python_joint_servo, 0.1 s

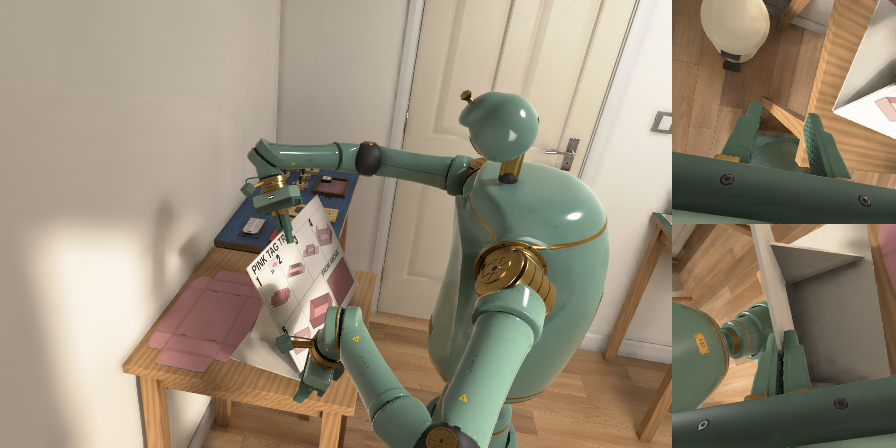R joints 93 20 -79 61 159 -119 11, 521 -71 285, -40 43 -81, 85 -15 -50, 3. L joints 47 67 -57 132 80 -84 88, 407 245 140, 34 -19 -92, 0 -98 20, 40. Torso joints 339. Base. Camera 291 999 910, 10 -88 -46, -98 -15 9
right.servo_j([1.627, 0.355, -1.384, 1.065, 2.778, -2.083, 0.186])
right.gripper.move(0.003)
left.servo_j([0.818, 1.173, -1.003, 2.311, 1.390, -1.474, 1.537])
left.gripper.move(0.040)
torso.move(0.339)
base.move(0.000, 0.000, 0.000)

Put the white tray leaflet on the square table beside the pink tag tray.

right.servo_j([1.656, 0.434, -1.373, 1.197, 2.736, -1.961, 0.315])
right.gripper.move(0.000)
left.servo_j([0.817, 1.173, -1.004, 2.311, 1.389, -1.475, 1.539])
